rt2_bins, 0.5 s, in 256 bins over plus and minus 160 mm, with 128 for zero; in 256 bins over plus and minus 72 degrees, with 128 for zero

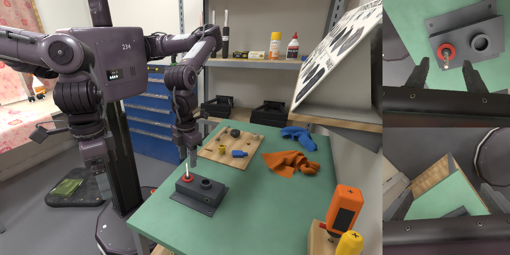R 450 -277 219, 0 0 -100, -95 31 0, 110. L 471 2 130, 0 0 -100, 98 -19 0, 54. Camera 873 -403 534, -61 66 -44, 74 67 -4

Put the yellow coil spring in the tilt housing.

0 128 128 128 128 128 128 0 121 200 125 128 128 128 130
